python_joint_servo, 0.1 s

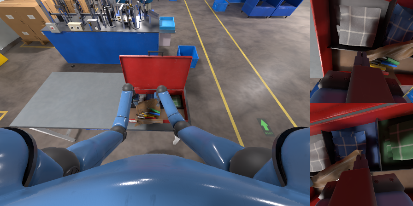R joints -19 28 63 -2 -74 20, 636 -35 872, 29 7 -96, 0 -100 -7, 2. L joints -3 22 76 6 -93 3, 586 164 887, 7 -10 -99, -3 -99 10, 4. Torso joints 759. Base. Head 0 58. Camera 99 0 1671, 53 0 -85, 0 -100 0
right.servo_j([-0.324, 0.483, 1.098, -0.028, -1.284, 0.343])
right.gripper.move(0.002)
left.servo_j([-0.058, 0.385, 1.328, 0.100, -1.631, 0.045])
left.gripper.move(0.004)
torso.move(0.759)
base.move(0.000, 0.000, 0.000)
head.move(-0.001, 1.013)

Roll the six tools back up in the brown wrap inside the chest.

right.servo_j([-0.326, 0.469, 1.127, -0.031, -1.291, 0.345])
right.gripper.move(0.000)
left.servo_j([-0.057, 0.382, 1.335, 0.099, -1.635, 0.043])
left.gripper.move(0.002)
base.move(0.000, 0.000, 0.001)
